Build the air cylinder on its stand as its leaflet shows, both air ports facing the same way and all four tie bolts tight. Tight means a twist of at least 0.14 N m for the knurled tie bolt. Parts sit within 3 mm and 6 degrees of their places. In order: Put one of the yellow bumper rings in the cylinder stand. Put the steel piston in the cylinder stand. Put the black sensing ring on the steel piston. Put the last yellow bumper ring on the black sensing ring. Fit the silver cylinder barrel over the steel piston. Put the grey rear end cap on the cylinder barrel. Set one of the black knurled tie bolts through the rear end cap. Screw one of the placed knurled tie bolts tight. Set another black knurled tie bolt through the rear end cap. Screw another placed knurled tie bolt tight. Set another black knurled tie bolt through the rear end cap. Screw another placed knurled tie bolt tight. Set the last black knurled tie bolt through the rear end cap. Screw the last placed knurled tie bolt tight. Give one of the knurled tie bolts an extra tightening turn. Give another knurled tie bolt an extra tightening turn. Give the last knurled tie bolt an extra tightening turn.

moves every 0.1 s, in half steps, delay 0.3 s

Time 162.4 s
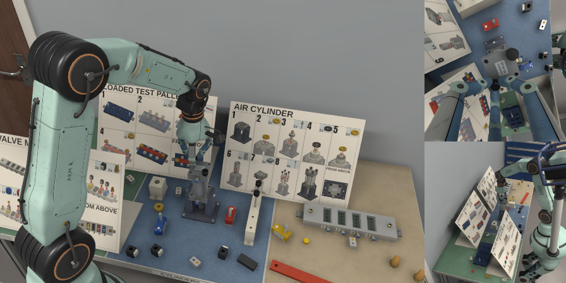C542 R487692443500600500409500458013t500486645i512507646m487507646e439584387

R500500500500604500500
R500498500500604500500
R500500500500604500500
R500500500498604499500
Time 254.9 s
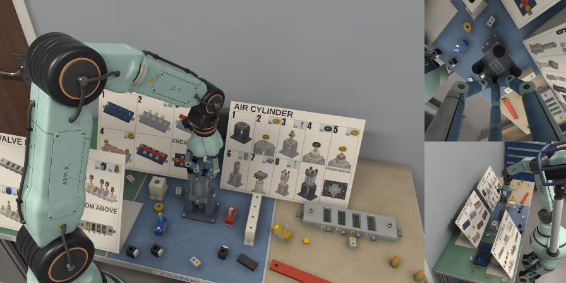C542 R495693429500600500600500508011t500486646i512506646m489508646e440582382

R500498500500518500500
R499498502500512500500
R499498502500512500500
R499498502500512500500
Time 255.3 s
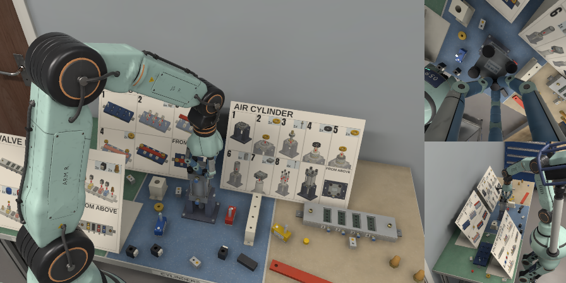C542 R495693429500600500599500485011t500486646i513505646m489508646e440582382

R499498502500512500500t500522487m524481479
R501498503500512500500i471487478
R501498503500512500500
R500500500500500500500
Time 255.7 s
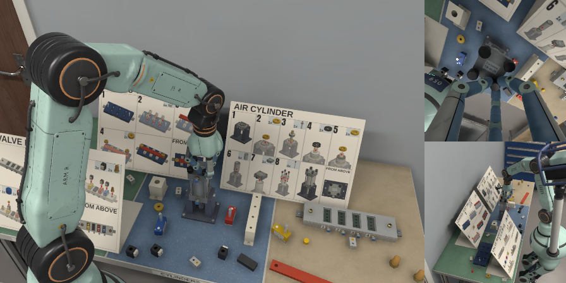C542 R495693429500600500597500476011t500486646i513505646m489508646e440582382

hold
Ri470488479m524480480
hold
hold
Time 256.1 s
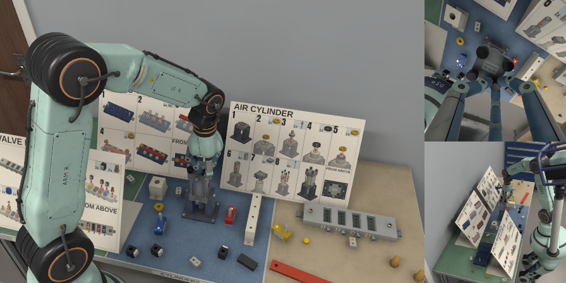C542 R495693429500600500596500474011t500486646i512505646m489507646e440582382

R499500502500504500500
R500500500500516500500
R500500500500526500500
R499500502498520499500
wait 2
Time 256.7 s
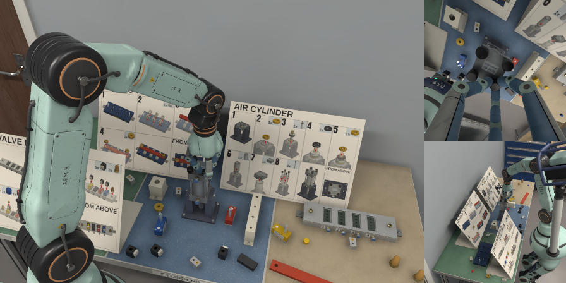C542 R495693429500600500595500469011t500486646i512506646m489507646e440582382

R500500500500512500500
R500500500500520500500t501522487i470489478m523479479
R500500500500514500500
hold
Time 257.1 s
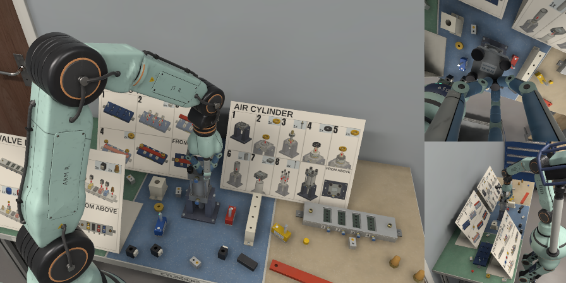C542 R495693429500600500592500461011t500486646i512506646m489507646e440582382

hold
R499500502500512500500
R500500500500520500500
R500500500500514500500
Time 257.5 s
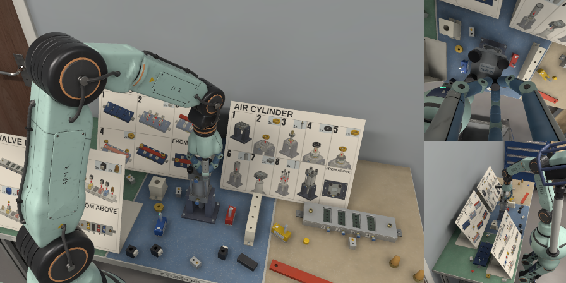C542 R495693429500600500588500453011t500486646i512506646m489507646e440582382

hold
hold
R499500502501512498500
R499500502501520498500t501522487i469490478m522478480
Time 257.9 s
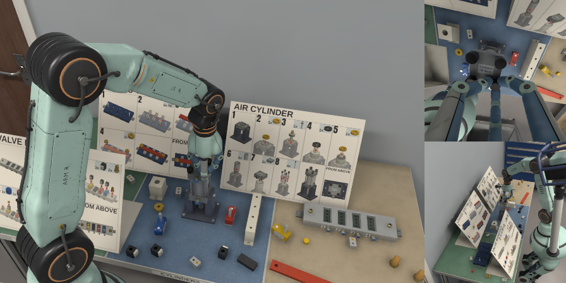C542 R495693429500600500584500445011t500486646i513506646m489507646e440582382

R500500500500514500500
hold
hold
Rt500511495i483494491m513489492
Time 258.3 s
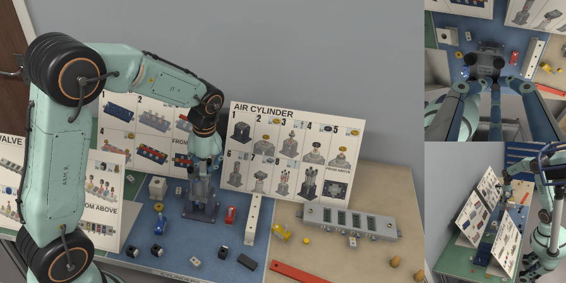C542 R495693429500600500580500439011t500486646i513506646m489508646e439582382

Rt500499500i500499500m501500500
R501498503t500498500i502501500m498501500
R501496503t500496500i502502500m497501500
R500482500498498499500m498500499
R499468502500496500500
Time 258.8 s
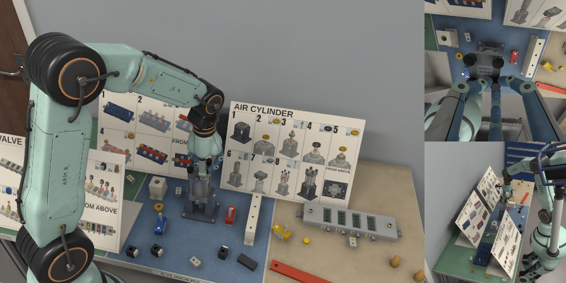C542 R495693429500600500578500438013t500485646i514506647m489509646e439582382

R503472510500486500500t500500499
R505486519500476500500t500499500i501501500m498500500
R507494526499470502500
R508498529500468500500i501502500m498500501
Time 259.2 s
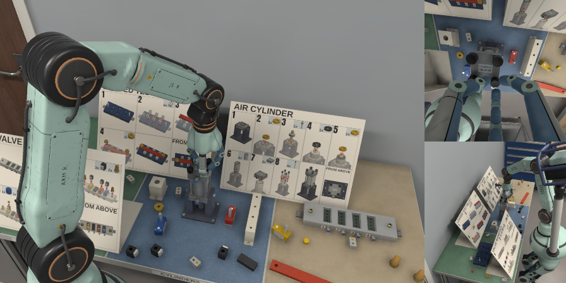C542 R495689430500600500579500439019t500482646i515508647m486509646e438582381

R507500526500468500500
R505502526500470500500
R506504524500474500500
R505504519500474500500
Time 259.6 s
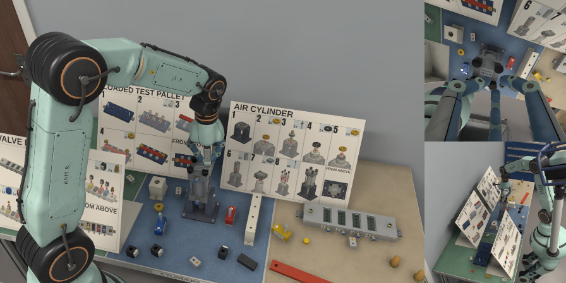C542 R496687435500600500590500457021t500481646i516509647m485509646e440583383

R503502510500460500500
R501500503502444501500
R500500500502436501500
R500500500500440500500
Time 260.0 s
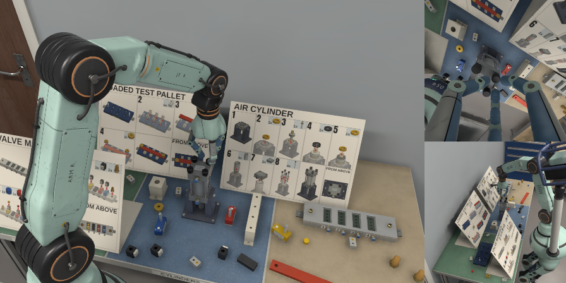C542 R497687440500600499597500477022t500481646i517510647m484509647e442584386

R500500500500464500500
R500500500500488500500
hold
hold
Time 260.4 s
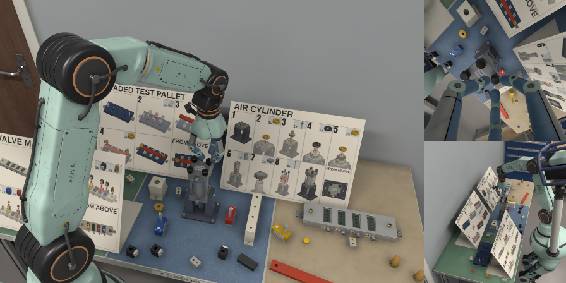C542 R497687440500600500598500522022t500481646i517510647m484509647e442584386

R500512500
R500522500
R500524500
R498520499
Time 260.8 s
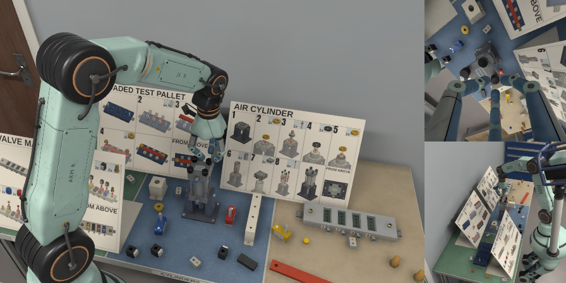C542 R497687440500600500596500527022t500481646i517510647m484509647e442584386

hold
R501504498
Rt500504500i496497500m505497500
R500500500
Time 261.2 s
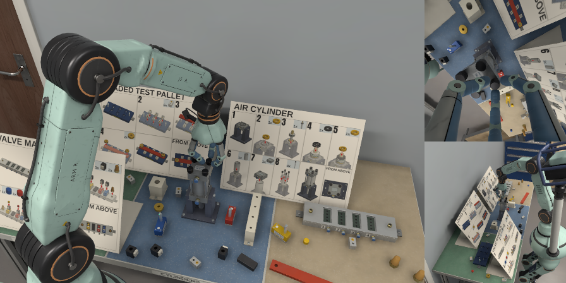C542 R497692440500600500596500527022t500481646i517510647m484509647e444585388

Rt500504500i496497500
Ri495497500m501499500
Rt500504498i493496497m508496496
Rt500513493i483490489m519489488
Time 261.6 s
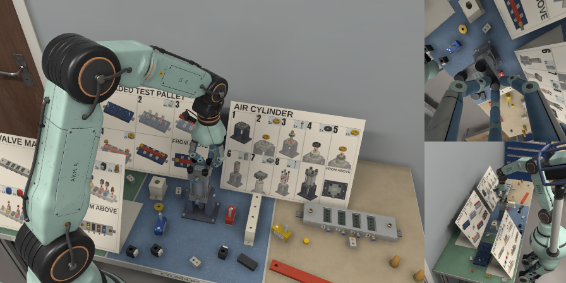C542 R497692440500600500596500527017t500484646i514508647m486508647e444585388

Rt500516491i479488485m522487485
Ri480489486
R500498500500502500500
R500498500500516500500
R500498500500530500500
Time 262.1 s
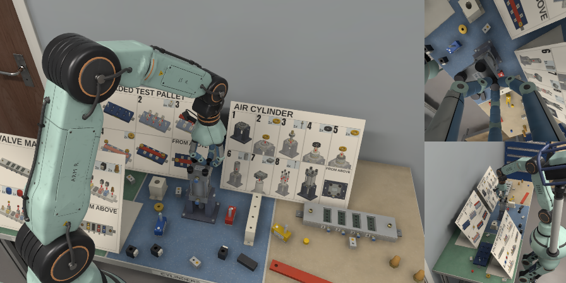C542 R498693440500600500596500527012t500486646i512507646m488507646e444585388

R500498500500536500500
R500498500500536500500
R500498500500536500500
R500498500500536500500
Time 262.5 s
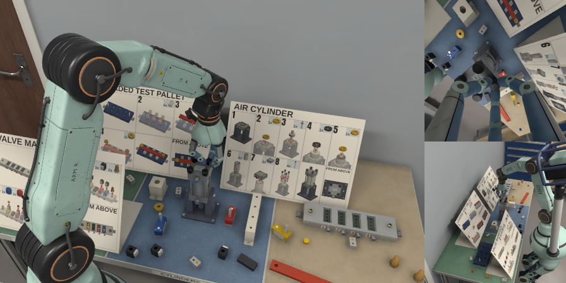C542 R498693440500600500599500512012t500486646i512506646m488507646e444586388

R500498500500536500500
R500498500500538500500
R500498500500538500500i479491487m519486487
R499498502501536498500
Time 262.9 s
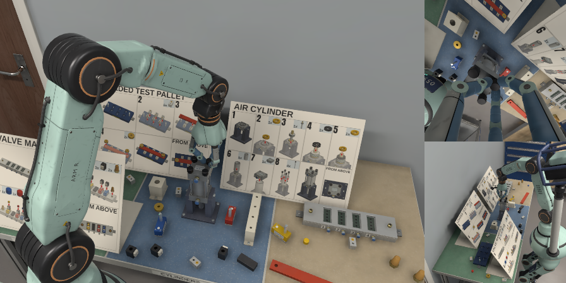C542 R498693440500600500599500484012t500486646i513506646m489508646e444586388

R499498502501536498500t500517491i476491484m521484484
R499498502500536500500t500519490i473489482m523482482
R499498502500536500500t500521488i471488479m525481479
R500498500500536500500
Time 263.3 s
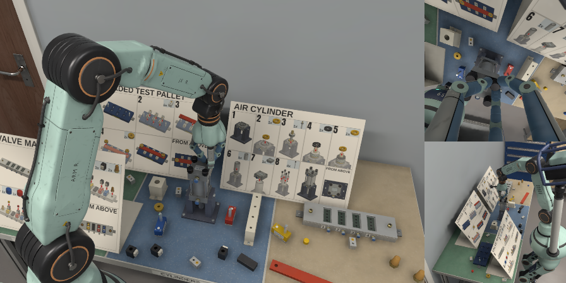C542 R497693440500600500590500457012t500486646i513505646m489508646e444585388

R500498500500526500500t500520488
R501498503500516500500i470489478m524480479
R500500500500500500500
Ri469490478
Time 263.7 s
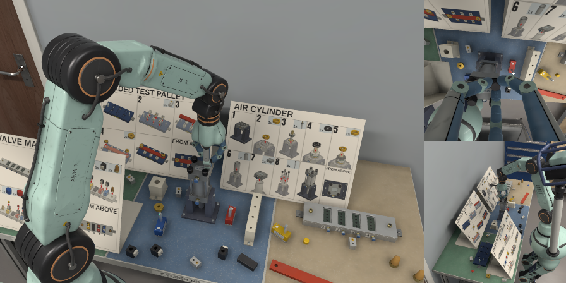C542 R497693440500600500576500435011t500486645i514504646m490508646e444585388

hold
hold
Ri469491479m523479480
hold
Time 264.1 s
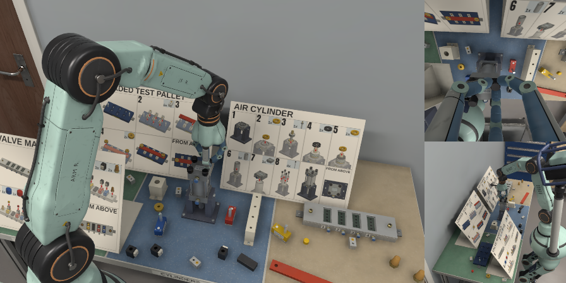C542 R497693440500600500575500434011t500486645i514505646m490508646e444585388

R500500500500510500500
R500500500500526500500
R500500500500526500500
Ri468492478
hold
Ri468493478m522478479
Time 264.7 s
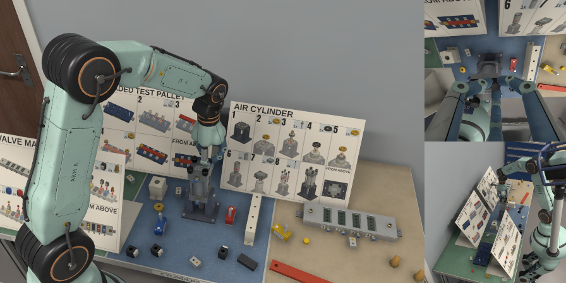C542 R497693440500600500568500426011t500486645i514505646m490508646e444585388

hold
R500500500500508500500
R500500500500518500500
R500500500500516500500
R500500500500508500500t501520488i467494478m522477480
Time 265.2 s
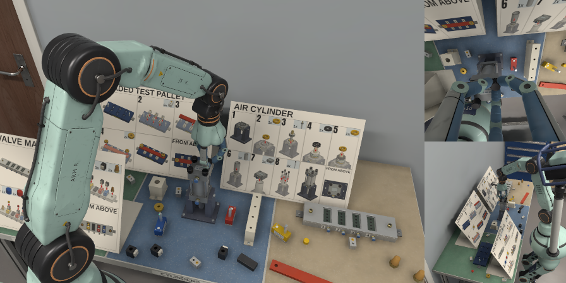C542 R497693440500600500566500425011t500486645i513505646m490508646e444585388

hold
hold
R500500500500512500500
R500500500500520500500
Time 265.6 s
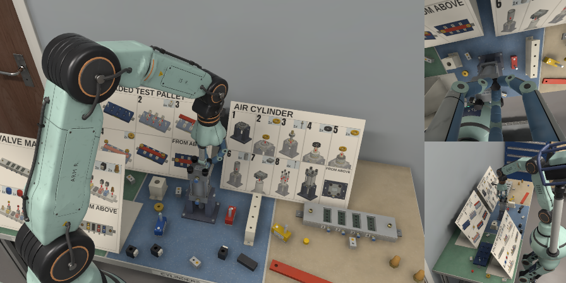C542 R497693440500600500559500419011t500486645i513505646m490508646e444585388

R500500500500514500500
Rt501520488m521476480
hold
hold
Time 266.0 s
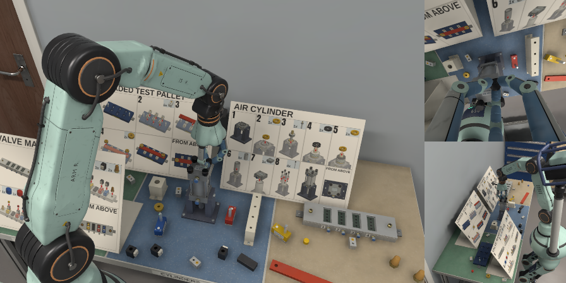C542 R497693440500600500553500415011t500486645i513505646m490508646e444585388

Rt500510495i482495491m513489492
R500498500t500501500i499500500m501500500
Rt500498500i502501500m498501500
R500496500500500500500t500497500i502502500m497501500
R500482500500498500500m498500499
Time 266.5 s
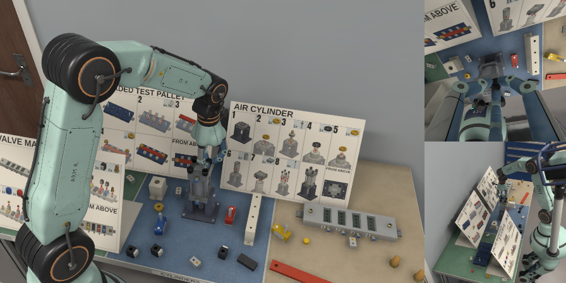C542 R497693440500600500551500414012t500486645i514505646m490508646e444585388

R498468499500496500500
R491472501500486500500t500501500m498500500
R483484506500476500500t500499500i500502500m497500500
R476494508500470500500
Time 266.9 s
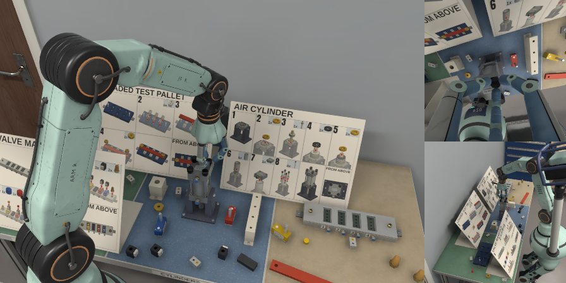C542 R497690440500600500552500415018t500483646i516507647m487510646e443585387

R474498507500470500500t500498501
R472500506499468502500
R473500509499468502500i500501500m499500501
R477502509500472500500
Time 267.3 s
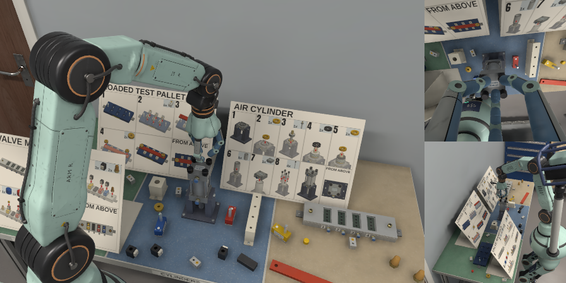C542 R493687441500600500567500426020t500482646i516508647m485509646e440584385

R483504506500472500500
R490504503500444500500
R498502499499412502500
R500500500499398502500
